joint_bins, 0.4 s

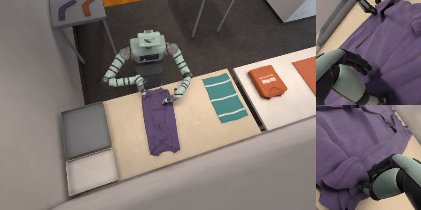R joints 81 61 -66 134 81 -101 112, 460 -109 26, -7 -1 -100, 98 19 -7, 0, tips 15 37 103, 18 50 106, 2 48 105. L joints 67 38 -28 85 114 -103 -8, 580 99 32, 0 0 -100, -9 100 0, 50, tips 13 -8 105, 18 -71 105, 3 -71 105. Torso joints 137. Base. Camera 1085 -116 1430, -33 8 -94, 17 98 3

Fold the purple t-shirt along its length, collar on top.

128 128 128 128 128 128 128 1 128 128 128 128 128 128 128 128 128 124 126 127 128 123 132 124 160 128 128 128 128 128 128 128 128 128 128 128 128 128
